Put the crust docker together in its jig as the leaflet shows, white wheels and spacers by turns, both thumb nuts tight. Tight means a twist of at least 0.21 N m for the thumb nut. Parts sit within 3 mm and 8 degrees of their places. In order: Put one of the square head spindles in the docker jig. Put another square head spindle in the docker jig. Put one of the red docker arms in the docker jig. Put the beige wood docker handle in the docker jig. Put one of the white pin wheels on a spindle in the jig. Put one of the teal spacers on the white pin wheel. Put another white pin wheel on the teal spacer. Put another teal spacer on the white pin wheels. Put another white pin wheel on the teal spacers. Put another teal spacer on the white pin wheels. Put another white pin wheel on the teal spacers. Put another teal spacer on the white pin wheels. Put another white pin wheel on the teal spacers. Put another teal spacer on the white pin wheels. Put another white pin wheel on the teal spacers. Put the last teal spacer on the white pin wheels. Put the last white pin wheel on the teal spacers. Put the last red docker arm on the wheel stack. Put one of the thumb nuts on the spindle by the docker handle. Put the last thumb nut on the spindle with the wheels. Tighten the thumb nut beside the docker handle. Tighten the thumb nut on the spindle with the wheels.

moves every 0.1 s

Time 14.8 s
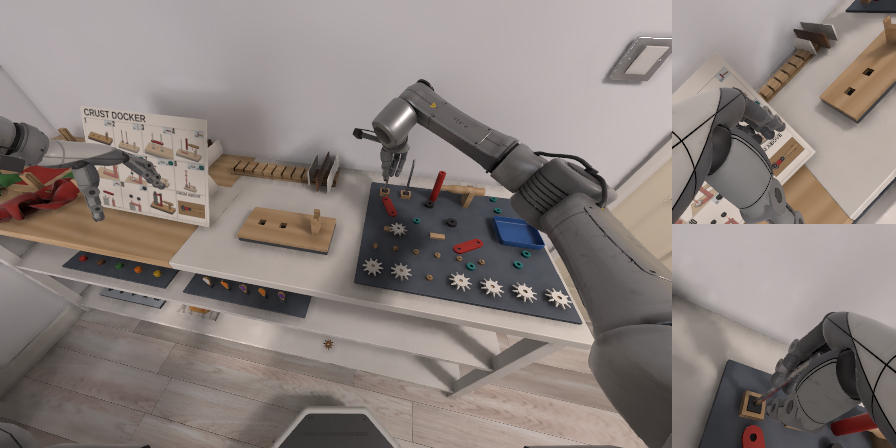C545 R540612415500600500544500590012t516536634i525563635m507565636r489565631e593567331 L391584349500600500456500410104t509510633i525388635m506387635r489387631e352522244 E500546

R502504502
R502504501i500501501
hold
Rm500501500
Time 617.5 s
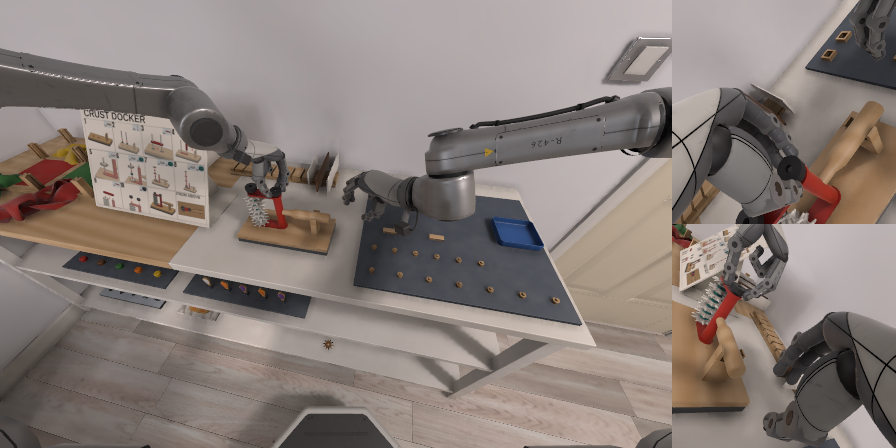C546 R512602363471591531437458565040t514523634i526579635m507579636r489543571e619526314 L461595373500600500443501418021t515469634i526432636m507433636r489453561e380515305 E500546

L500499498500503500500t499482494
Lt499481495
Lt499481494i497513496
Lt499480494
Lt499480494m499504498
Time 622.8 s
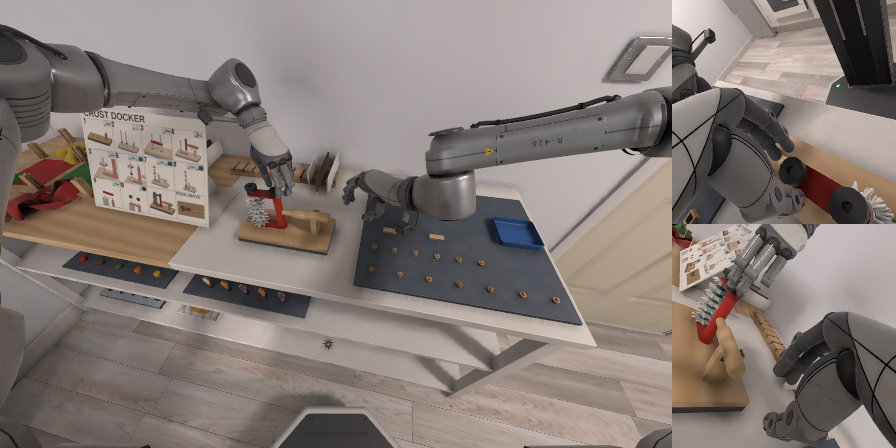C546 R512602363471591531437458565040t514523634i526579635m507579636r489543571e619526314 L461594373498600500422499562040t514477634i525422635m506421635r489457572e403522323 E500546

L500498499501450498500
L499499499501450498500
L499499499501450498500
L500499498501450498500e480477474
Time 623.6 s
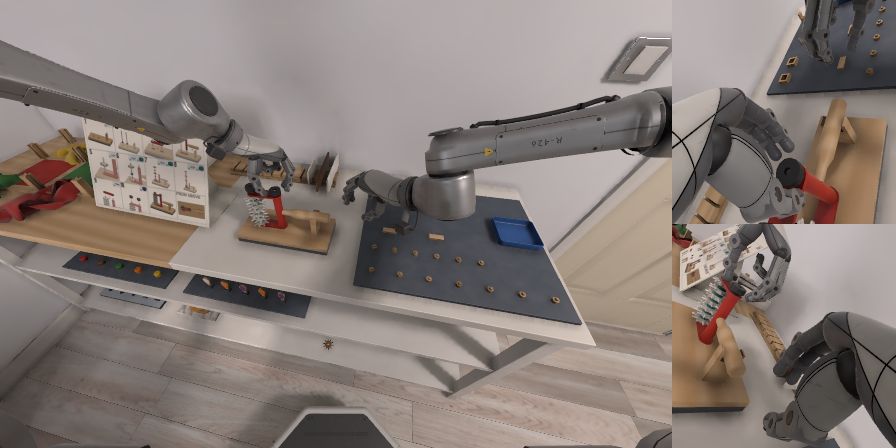C545 R512602363471591531437458565040t514523634i526579635m507579636r489543571e619526314 L461595373501600499420500441040t514477634i525422635m506421635r489457572e388503305 E500546

L500501500501481500500
L500499500501490500500
L500499499
hold
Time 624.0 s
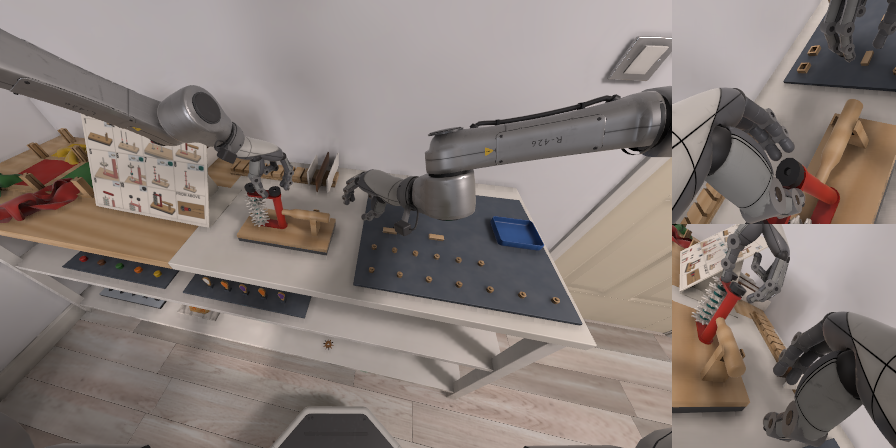C546 R512602363471591531437458565040t514523634i526579635m507579636r489543571e619526314 L461595373501600500428501431040t514477634i525422635m506421635r489457572e392497304 E500546

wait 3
L500499499
hold
hold
L500499499500499500500t501497500i500503500m500504500
Lt501495500i500505500m500505500
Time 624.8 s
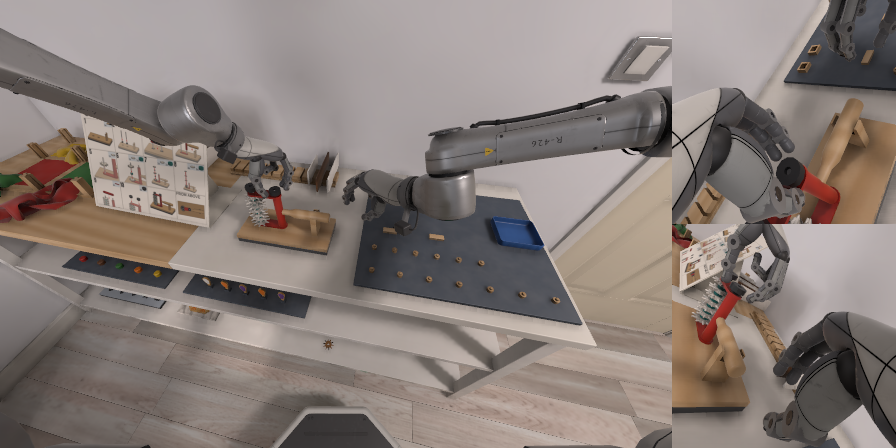C546 R512602363471591531437458565040t514523634i526579635m507579636r489543571e619526314 L461595373501600500428500430037t514476634i525423635m506423635r489457572e392497304 E500546

Lm500505500
Lt501496500i500505500m500505500
Lt501496500i500505500m501505500
Li500505500m501505500
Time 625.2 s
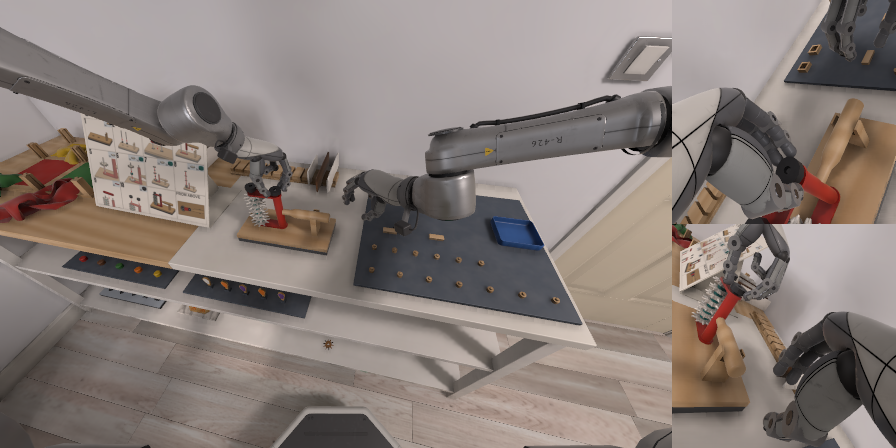C546 R512602363471591531437458565040t514523634i526579635m507579636r489543571e619526314 L461595373501600500428500430026t515472634i525430636m507430636r489457572e392497304 E500546

Lt501496500i500505500m500505500
Lt500499500i500501500m500501500
Lt501490498i500504499m499504498r500500498
Lt502480494i499508497m499508496r500500497
Lt503473491i498512496m499512495r500500497
Lt502475492r500500497
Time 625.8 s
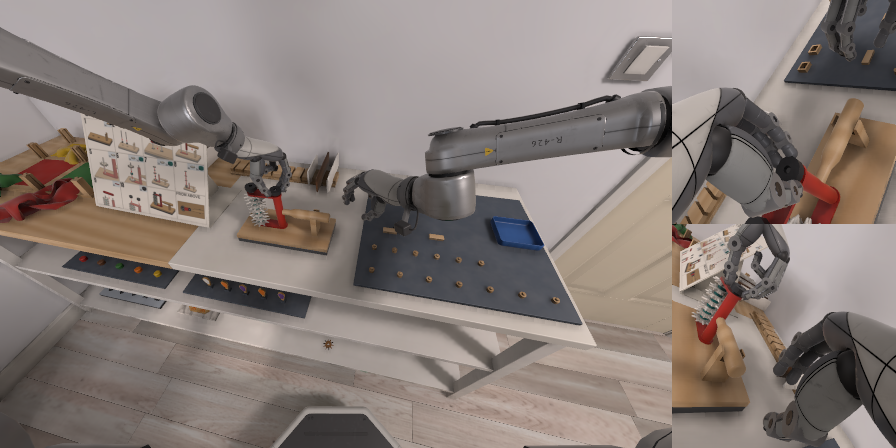C546 R512602363471591531437458565040t514523634i526579635m507579636r489543571e619526314 L461595373501600500428500430022t515469634i526432635m506432635r489456569e392497304 E500546

L500499499500502500500t502475492i498513496m500513495r500500497
L500499499500505500500t502475492r500500497
L500499499500510500500t502475492m500512495r500500497
L500499499500514500500t502475491r500499497
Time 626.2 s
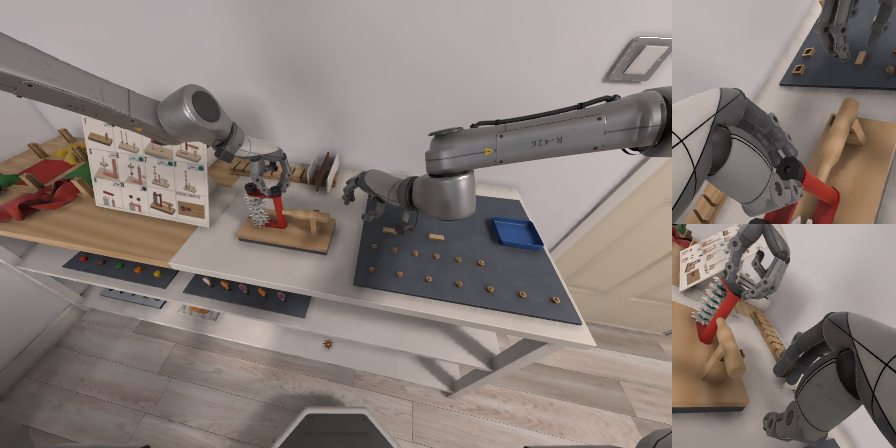C545 R512602363471591531437458565040t514523634i526579635m507579636r489543571e619526314 L461595373500600500423500436021t515469634i526432635m506432635r489456565e390500304 E500546

L500499499500518500500t502475491r500499497
L500499499500522500500t502475492r500499497
L500499499500525499500t502475492
L500499499500525499500t502475492r500499498
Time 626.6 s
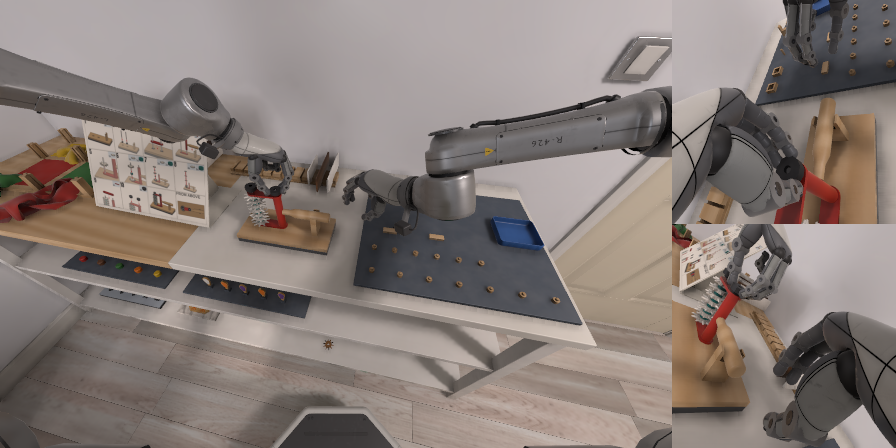C546 R512602363471591531437458565040t514523634i526579635m507579636r489543571e619526314 L461595373500600500409500458021t515469634i526432635m506432635r489455562e385510306 E500546

L500499499500525500500t502475492
L501499499500526500500t502475492r500498499
L501499499500526500500t502475492
L501499500500525500500t502475491
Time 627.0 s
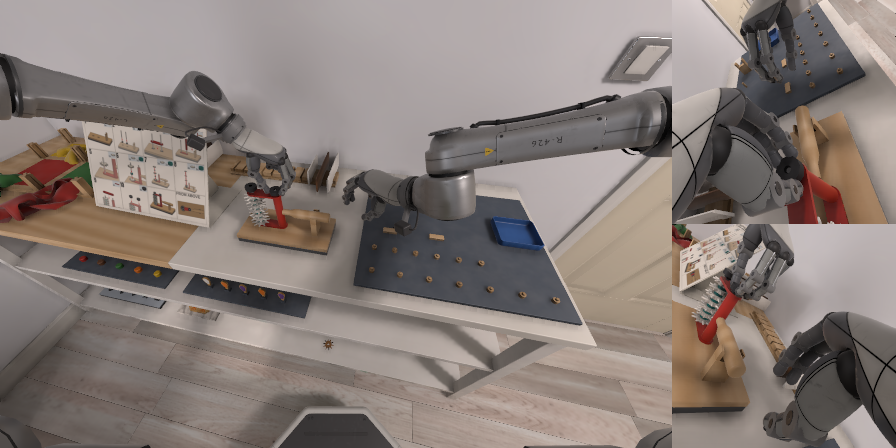C546 R512602363471591531437458565040t514523634i526579635m507579636r489543571e619526314 L461595373501600500400501499021t515469634i526432635m506432635r489453560e386517311 E500546

L501499499500525500500t502475491
L501499499500526500500t502475491
L501499499500524501500t501475492
L501499499500520501500t501475492
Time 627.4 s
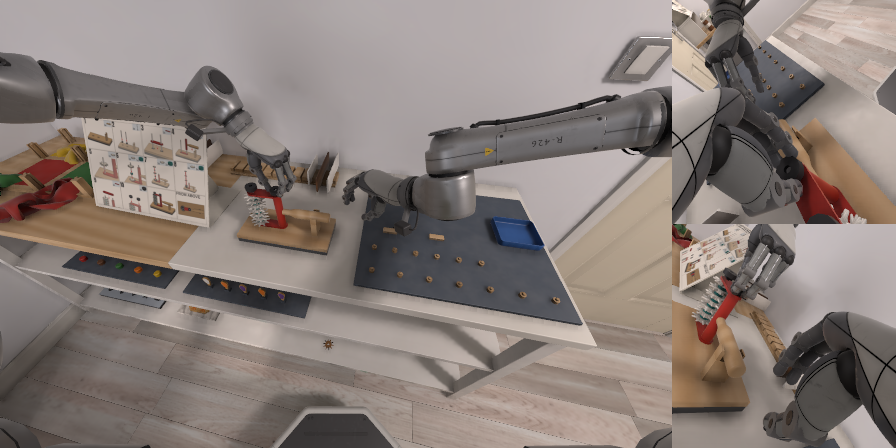C546 R512602363471591531437458565040t514523634i526579635m507579636r489543571e619526314 L461595373501600500406501534021t515469634i526432635m506432635r489453560e392522317 E500546

L501499499500516501500t501475492
L500499499500512501500t501475491
L500499499500507501500t501475491
L500499499500503500500t501475491
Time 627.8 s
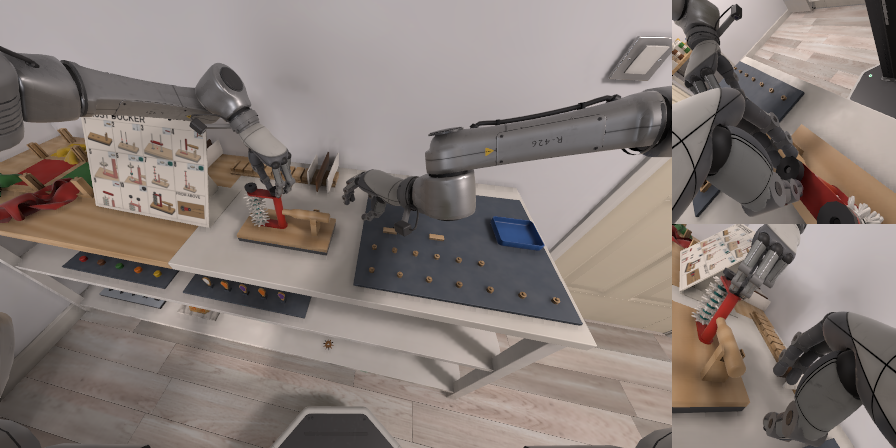C546 R512602363471591531437458565040t514523634i526579635m507579636r489543571e619526314 L461595373500600500414500551021t515469634i526432635m506432635r489453560e395523320 E500546

Lt501475491
Lt501475491i498513495
Lt501475491
L500499499500502500500t501476491
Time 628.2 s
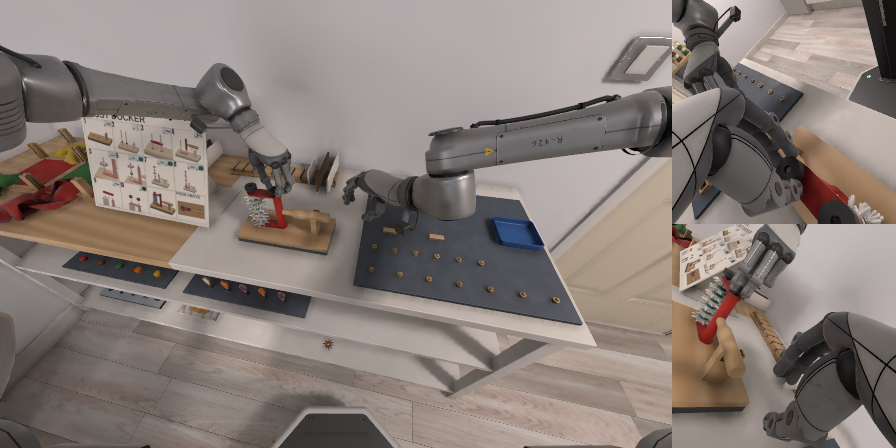C546 R512602363471591531437458565040t514523634i526579635m507579636r489543571e619526314 L461595373501600500414501552021t515469634i526432635m506432635r489453560e396524320 E500546

L500499499500505500500t501475492i497513496
L500499499500509501500t501475492
L501499498500513501500t501475492
L501499498500518500500t501475491
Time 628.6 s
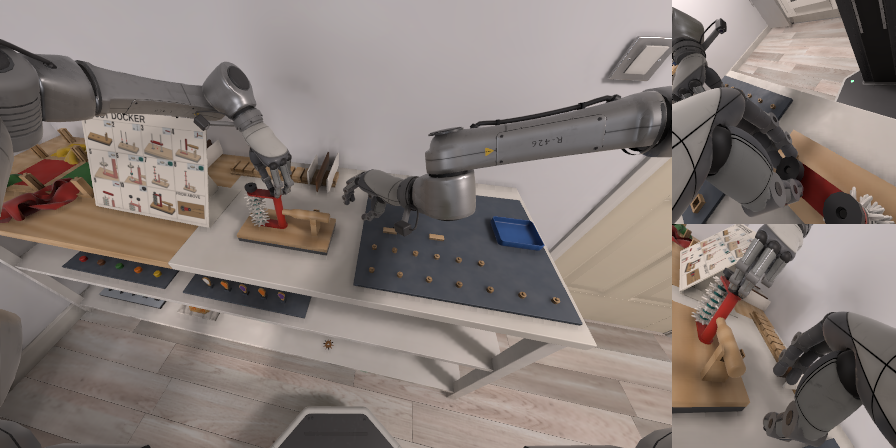C546 R512602363471591531437458565040t514523634i526579635m507579636r489543571e619526314 L461595373500600500423501564021t515469634i525432635m506432635r489453560e399524322 E500546

L500499499500522500500t501475491
L500499499500524500500t501475491
L501499499500525501500t501475491
L501499498500526501500t501475491
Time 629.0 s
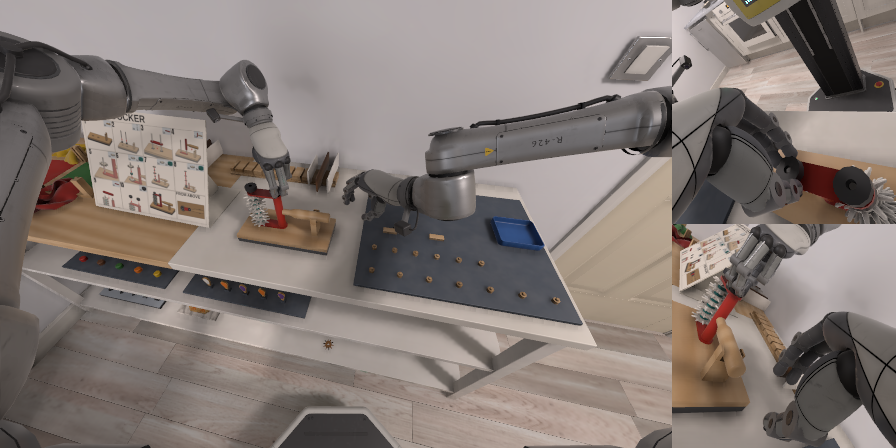C546 R512602363471591531437458565040t514523634i526579635m507579636r489543571e619526314 L461595373501600500450501586021t515469634i525432635m506432635r489453560e406527327 E500546

L500499498500526501500t500475491
L500499499500525501500t500475491
L500499499501525501500t500476491
L500499499501525500500t500476491e524498506
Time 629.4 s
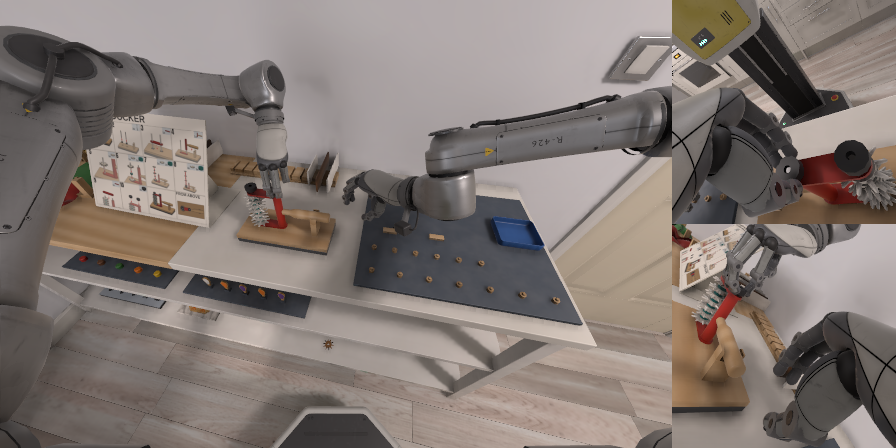C546 R512602363471591531437458565040t514523634i526579635m507579636r489543571e619526314 L461595373501600500484500599021t515469634i525432635m506432635r489453560e415527330 E500546

L500499498500526500500t500476491
L500498498500526501500t500475492
L500499499501525501500t500475492
L500499499501525501500t500476492
